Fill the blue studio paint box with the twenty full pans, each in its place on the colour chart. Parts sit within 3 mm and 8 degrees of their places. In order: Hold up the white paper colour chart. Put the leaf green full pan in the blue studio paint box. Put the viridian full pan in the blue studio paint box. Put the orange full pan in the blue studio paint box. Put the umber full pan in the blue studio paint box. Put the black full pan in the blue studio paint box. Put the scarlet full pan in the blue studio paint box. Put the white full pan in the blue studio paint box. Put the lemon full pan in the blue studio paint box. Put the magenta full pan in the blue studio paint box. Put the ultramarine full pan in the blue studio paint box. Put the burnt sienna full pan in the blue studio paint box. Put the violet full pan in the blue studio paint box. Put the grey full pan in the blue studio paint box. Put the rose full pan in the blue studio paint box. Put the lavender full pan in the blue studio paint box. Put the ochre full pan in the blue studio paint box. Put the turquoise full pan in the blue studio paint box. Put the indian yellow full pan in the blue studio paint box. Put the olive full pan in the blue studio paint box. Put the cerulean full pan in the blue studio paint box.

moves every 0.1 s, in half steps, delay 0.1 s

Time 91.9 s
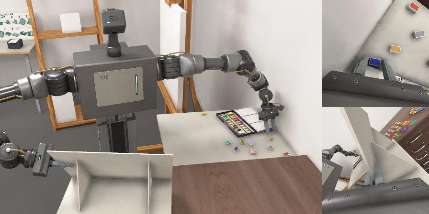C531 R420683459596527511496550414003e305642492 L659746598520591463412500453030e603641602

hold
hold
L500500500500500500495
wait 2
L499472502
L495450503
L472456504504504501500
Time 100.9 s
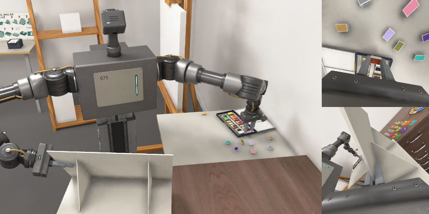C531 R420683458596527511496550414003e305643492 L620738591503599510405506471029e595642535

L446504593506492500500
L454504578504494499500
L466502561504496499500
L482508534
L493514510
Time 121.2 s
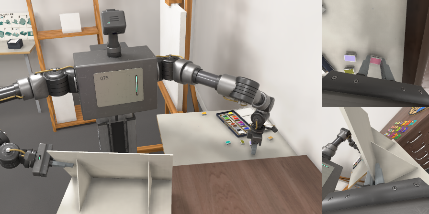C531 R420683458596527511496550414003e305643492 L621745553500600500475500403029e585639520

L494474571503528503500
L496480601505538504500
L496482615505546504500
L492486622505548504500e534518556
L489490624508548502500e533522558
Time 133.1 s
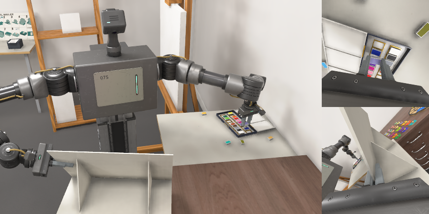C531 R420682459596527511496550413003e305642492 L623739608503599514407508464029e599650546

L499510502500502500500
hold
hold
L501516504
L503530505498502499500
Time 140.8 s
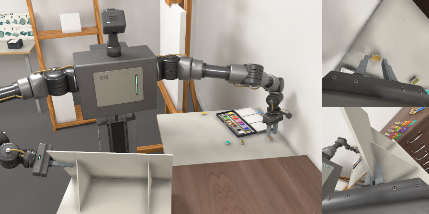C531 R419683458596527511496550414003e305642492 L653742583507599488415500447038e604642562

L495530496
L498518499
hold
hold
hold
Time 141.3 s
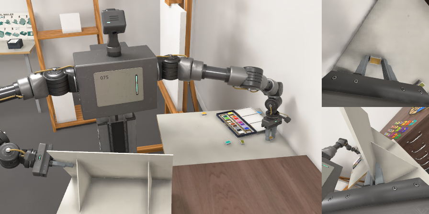C531 R420683459596527511496550414003e305642492 L652747583507599488415500447038e604645563

L500500500500500500487
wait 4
L500500500500500500495
hold
hold
L500482500
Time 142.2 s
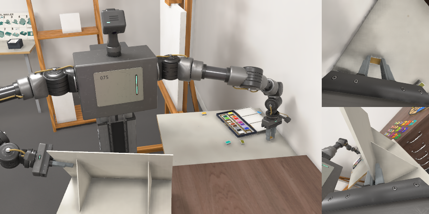C531 R420683459596527511496550414003e305642492 L652747583507599488415500447029e604645563

L496468501
L472468517502504501500
L448474537504506499500
L430478555506508500500
L423478563506510500500
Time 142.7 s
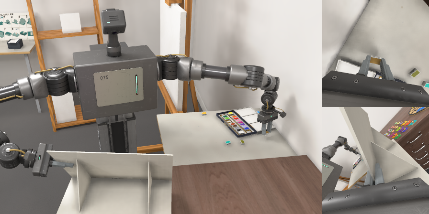C531 R420683458596527511496550414003e305642492 L645740588508599490413502450029e604640558

L418484568508510500500
L417492565508510502500
L417498563508510502500
L417500565508510500500
L416504567506510500500e507506527
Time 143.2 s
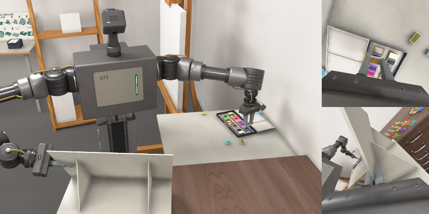C531 R420683458596527511496550414003e305642492 L621737607508600497409506460029e603643556

L415508569506510500500e511490547
L427510558506508500500e509490546
L442512543504506501500
L469514522502504501500
L490516505502502501500
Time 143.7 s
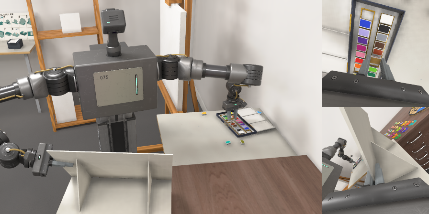C531 R419683459596527511496550413003e305642492 L604740620508600501406508466029e605642567

L500510500
hold
hold
hold
L503516503
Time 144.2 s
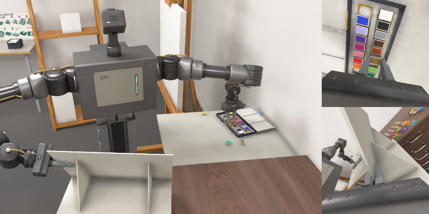C531 R419683459596527511496550413003e305642492 L604741620508600501406508466029e605643566

L507530504498500499500
L504522499
L498508493498500501500
L498506491489502503500
L501508496478502504514
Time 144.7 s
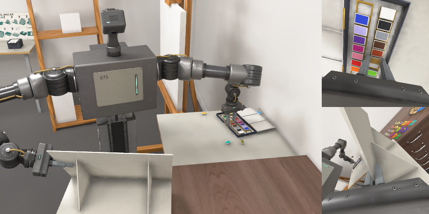C531 R419683459596527511496550413003e305642492 L605745620508600499406507466029e605644568

L502506499478500504509
L502504501487500502500
L501504498493500502500
L500502500
hold
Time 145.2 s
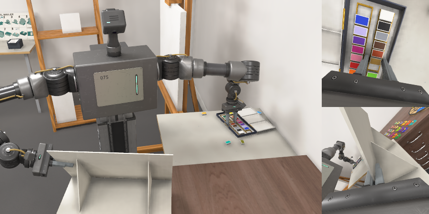C531 R420683459596527511496550414003e305642492 L605746620504599486406499466038e606643579

hold
hold
hold
hold
L502480501
L501464496e501482488
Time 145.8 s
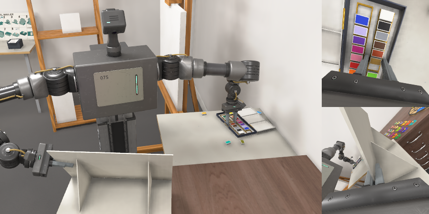C531 R420683459596527511496550414003e305642492 L605746620505599486406500466038e606643580

L491466472502498501500e500472463
L481474443506494502500
L478478419508492502500
L476482403508492502500
L473488400507492504500
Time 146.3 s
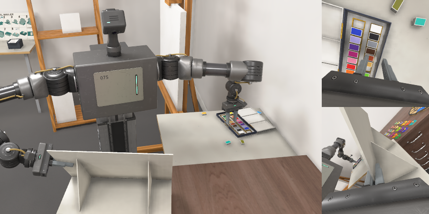C531 R420683459596527511496550413003e305642492 L602738606504599491407500462038e604637558

L467494399507492504500
L469502397509492505500
L473510399509492505500e439510374
L476514416507492504500e443520396
L477518435505494504500
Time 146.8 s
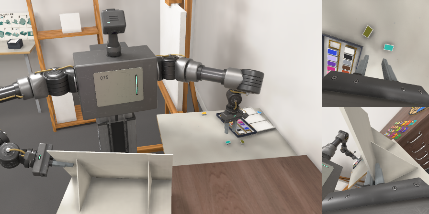C531 R419683459596527511496550414003e305643492 L594738579501600498410500455038e590637526

L485518466
L493516488
L500510500
hold
L500500500
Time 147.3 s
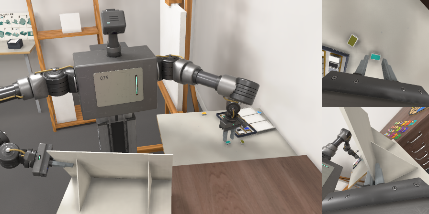C531 R420682459596527511496550413003e305643492 L591742573500600500411500454038e586640521

R500498500
hold
hold
L500516500
L499528498
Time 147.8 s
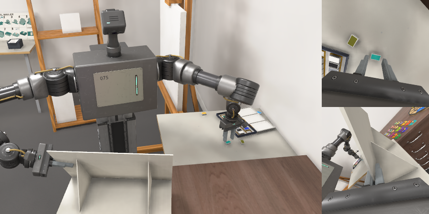C531 R420683459596527511496550414003e305643492 L591742573500600500411500454038e586641521

L499526498
L501514498
L500506500
hold
hold
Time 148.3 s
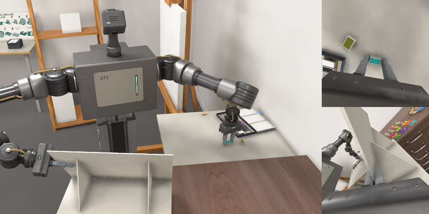C531 R420683459596527511496550414003e305643492 L591747572500600500411500454038e586644521

L500500500500500500487
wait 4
L500500500500500500495
hold
hold
L499482502
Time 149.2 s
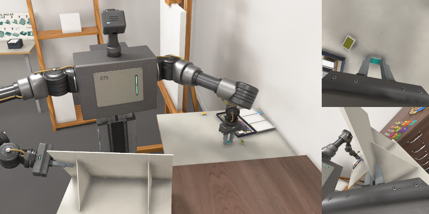C531 R420683459596527511496550414003e305643492 L591747572500600500411500454029e586645521

L502466507
L505468535502502501500
L509478571504504499500
L510482601504504499500
L512480618506506500500
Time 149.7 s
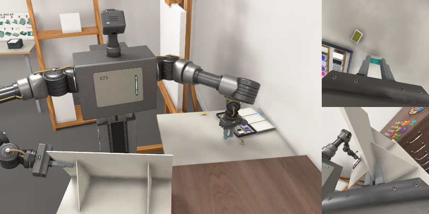C531 R419683458596526511496550414003e305643492 L592740580500600502411501455029e589641526

L510484624506506500500
L506488624509506498500
L509494621509508498500
L514498618509508498500
L514504617507506498500
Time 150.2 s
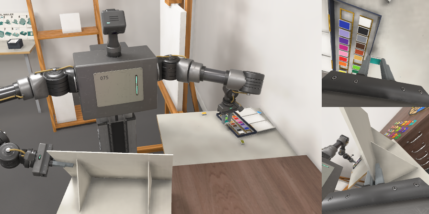C531 R419683458596527511496550414003e305643492 L595737615501600509408505461029e603644556

L513508614507506498500
L510508596507506498500
L507508577
L503512540502502499500
L501514513
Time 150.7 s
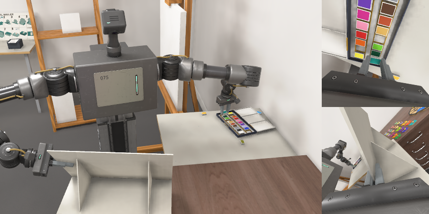C531 R420682459596527511496550413003e305643492 L598739640503599514406508466029e606646577

hold
hold
L500500500
hold
hold
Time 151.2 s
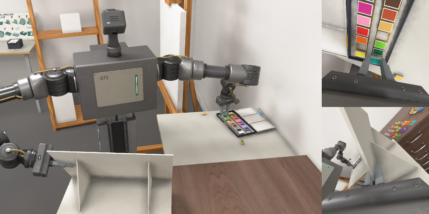C531 R420683459596527511496550414003e305643492 L598741641503599514406508466029e606647577

L496502499
L494506498
L495516503
L500524506
L500520500
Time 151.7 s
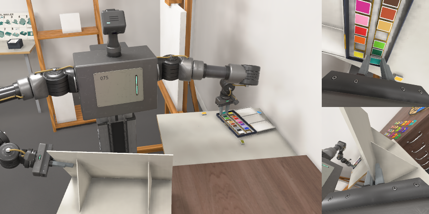C531 R420683458596527511496550414003e305643492 L597743641503599514406508466029e606647577

L496510491498500501500
L496510491487500502500
L497510495477500506514
L499508498478500504509
L500504500485502502500
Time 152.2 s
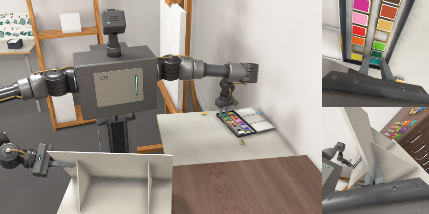C531 R420683458596527511496550414003e305643492 L597745640501600506406504466032e606646584

R500498500
L500498500498500501500
hold
hold
hold
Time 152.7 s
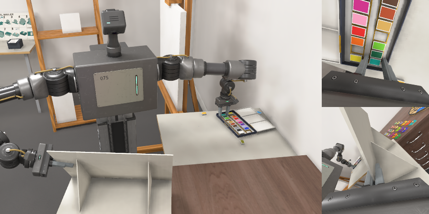C531 R419683458596527511496550414003e305643492 L597746640500600499406500466038e605646589

hold
hold
L498482499
L493466502
L466464509500504500500
